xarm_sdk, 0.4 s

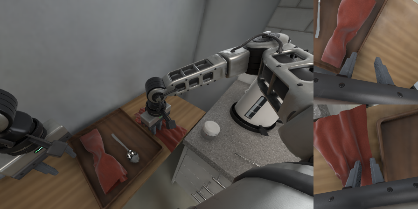R 371 -132 20, 0 0 -100, -40 92 0, 20. L 320 168 104, 0 0 -100, -62 78 0, 41. Base. Head -22 45. Camera 115 -31 443, 66 -27 -71, -37 -93 0
right.set_servo_cartesian([371.2, -131.6, 20.1, 180.0, 0.0, -156.4])
right.set_gripper_position(158)
left.set_servo_cartesian([320.1, 167.9, 103.5, 179.8, -0.1, -141.7])
left.set_gripper_position(317)
base.move(0.0, 0.0, 0.0)
head.move(-22.0, 45.0)

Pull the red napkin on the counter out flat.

right.set_servo_cartesian([371.2, -131.7, 15.8, 180.0, 0.0, -156.5])
left.set_servo_cartesian([320.2, 167.8, 103.6, 179.8, -0.1, -141.6])
left.set_gripper_position(394)
base.move(0.1, 0.0, 0.0)
